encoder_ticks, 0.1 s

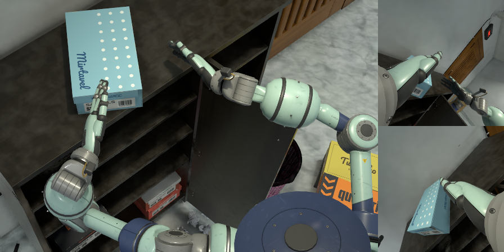R joints 105 3 -84 84 -115 30 -52, 527 293 1387, -20 95 -24, 98 17 -14, 29, tips 55 104 74, 26 141 100, 4 153 102, -17 145 98. L joints 38 49 53 135 88 -98 85, 340 373 1457, 56 -81 -19, -82 -52 -23, 29, tips 55 -104 74, 26 -141 100, 5 -153 102, -18 -145 98. Torso joints 511. Camera -357 234 2688, 49 -1 -87, 8 -100 5
3240,2085,1088,3005,741,2393,1455,29,55,104,74,26,141,100,4,153,102,-17,145,98,2479,2601,2651,3586,3046,928,3019,29,55,-104,74,26,-141,100,5,-153,102,-18,-145,98,511

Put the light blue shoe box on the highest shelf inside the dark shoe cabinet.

3223,2048,1106,2967,727,2398,1514,29,55,104,74,26,144,97,4,154,102,-18,145,98,2428,2575,2664,3546,2970,923,2995,29,56,-104,73,26,-144,97,5,-154,102,-18,-145,98,511
